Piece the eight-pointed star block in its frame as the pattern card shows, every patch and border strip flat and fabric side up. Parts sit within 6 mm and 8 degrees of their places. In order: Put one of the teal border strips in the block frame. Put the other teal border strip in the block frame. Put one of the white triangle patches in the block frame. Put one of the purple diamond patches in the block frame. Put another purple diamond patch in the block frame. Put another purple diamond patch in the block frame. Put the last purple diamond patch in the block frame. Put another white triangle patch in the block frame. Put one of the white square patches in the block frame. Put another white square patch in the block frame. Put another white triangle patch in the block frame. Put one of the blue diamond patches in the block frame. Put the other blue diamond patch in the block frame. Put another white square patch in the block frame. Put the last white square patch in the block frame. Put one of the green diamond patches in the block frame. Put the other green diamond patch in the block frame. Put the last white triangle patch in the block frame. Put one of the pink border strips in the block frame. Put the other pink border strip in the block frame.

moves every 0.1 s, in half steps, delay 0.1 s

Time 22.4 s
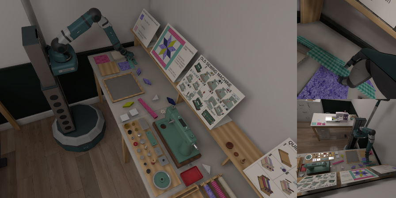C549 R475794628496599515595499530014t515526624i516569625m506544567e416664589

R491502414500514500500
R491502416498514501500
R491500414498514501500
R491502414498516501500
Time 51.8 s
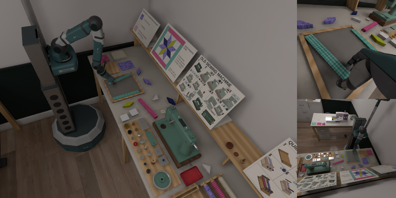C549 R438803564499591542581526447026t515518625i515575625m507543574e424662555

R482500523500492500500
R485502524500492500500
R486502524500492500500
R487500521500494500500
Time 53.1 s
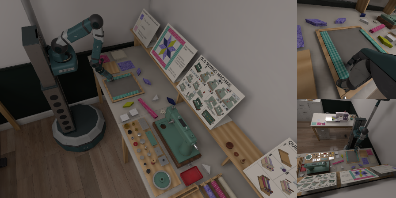C549 R433804572495591542585526455026t515518625i515576625m507543574e424663562

R509500505
R509500505500498500500
R506500504i501499501
R506500504
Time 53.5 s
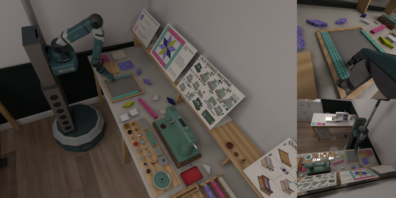C549 R434803573494591542586526455026t515518625i515576625m507543574e424662563

R506500504
R506500504
hold
hold
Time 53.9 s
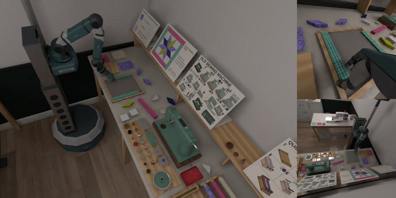C549 R435803573495591542586526455026t515518625i515576626m507543574e423662563

Ri501498499
hold
hold
Ri500499500
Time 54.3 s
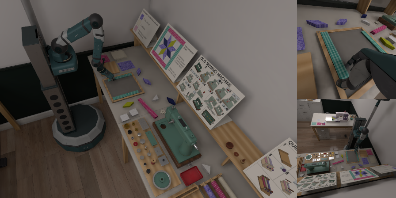C549 R435803573495591542586526455026t515518625i516575625m507543574e423662563

hold
R502494499
R508480492500502500500
R518464486500506500500
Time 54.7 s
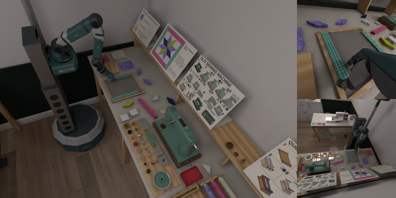C549 R436802573495591542586526455026t515518625i515575625m507543574e422660562

R532448477498506501500
R547448473496502500500i500501500
R564464467492498497500
R578486463491494495500t500499500i500502500
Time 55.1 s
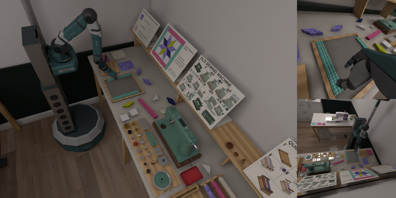C549 R445792567496592539585524453026t515518625i515575625m507543574e415651557

R584498463489492496500
R584502463489490496500
R583500461489490496500
R585500460489490496500
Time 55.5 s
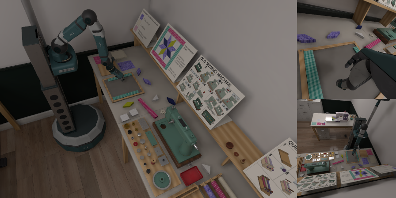C549 R463792560496595532588518457027t515517625i515576625m507543574e417653553

R584502458488490497500
R584502458487488495500
R583500459487488495500
R583498459488488497500
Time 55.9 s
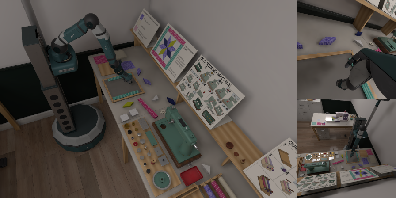C549 R480793551496597523592512463027t515517625i515576625m507543574e421658549

R583500459488488497500
R583502461487486495500
R585502460487486495500
R585502460488486497500
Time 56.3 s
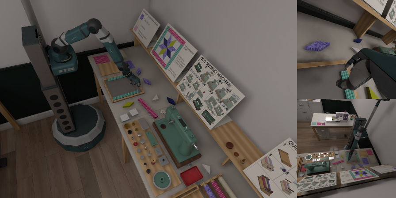C549 R498793543496599514596507471027t515517625i515576625m507543574e425665545

R583500459488486497500
R584498458486486498500
R584498458486486498500
R585498460485486496500
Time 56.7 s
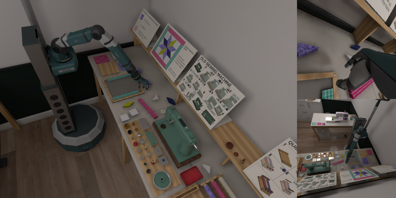C549 R516793534496600504598504481027t515517625i515576625m507543574e430674542

R583498459485486496500
R583500459485486496500
R581504460486486498500
R570518465488486497500
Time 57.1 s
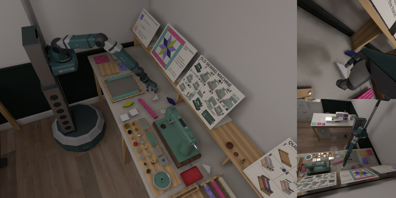C549 R533793525498600494600502491027t515517625i515576625m507543574e434689539

R547542477492490497500
R523558488495496498500
R509554496
R503536501499500498500
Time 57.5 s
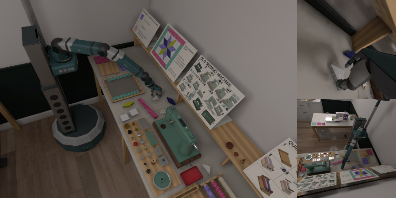C549 R540803522499599490600501496027t515517625i515576625m507543574e437705538

R501516502
hold
hold
R501500502
R499502503
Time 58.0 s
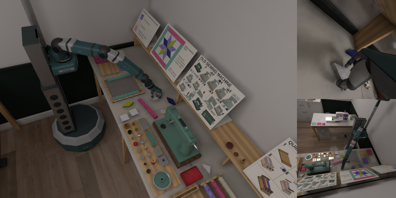C549 R540805522499599490600500496027t515517625i515576625m507543574e437707538

R499502503t500506500i500495500
hold
Ri500495500
Rt500504500i500495500
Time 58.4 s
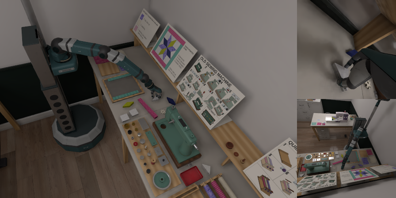C549 R540805522499599490600500496020t515523625i515572626m507543574e437707538

Rt500501500i500499500
Rt500504499i500497499m500500498
Rm500500497
Rt500505499i500495499m500500497
Rm500500497
Rm500500497
hold
R500492500
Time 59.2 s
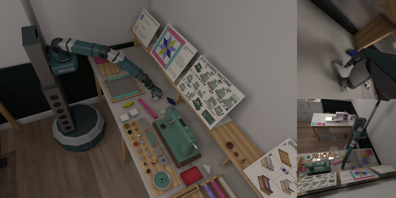C549 R540805522499599490600500496018t515523624i515571625m507543569e437707538

R501478502
R493462505
R481452511500498500500
R462456519
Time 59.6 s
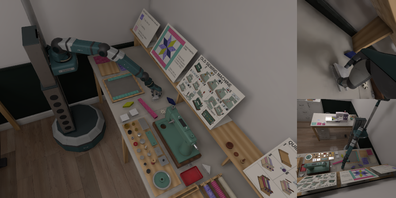C549 R538799523500599490600500496018t515523624i515571625m507543569e436698539

R445476529500496500500
R435492535
R430498535501496502500
R430498535501496502500
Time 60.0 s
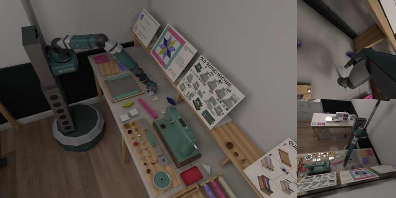C549 R526795530501599490600499499018t515523624i515571625m507543569e433682541

R428498536501496502500
R429498538501494502500
R430500540501494502500
R432502539501494502500
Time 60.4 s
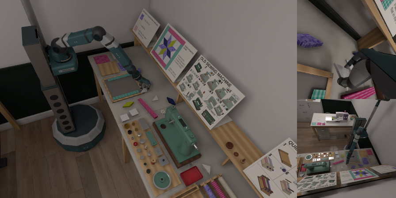C549 R511795537501599490600500502018t515523624i515571625m507543569e429672545

R432502539500494500500
R430500540500494500500
R429500538501494502500
R429502538501494502500
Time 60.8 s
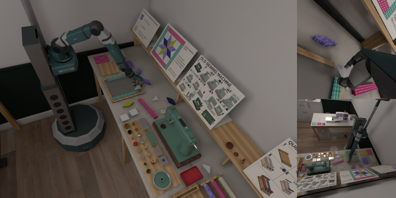C549 R496795545501599490600499507018t515523624i515571625m507543569e426665548

R430502540501492502500
R430500540501492502500
R428500540501492502500
R430500540500492500500
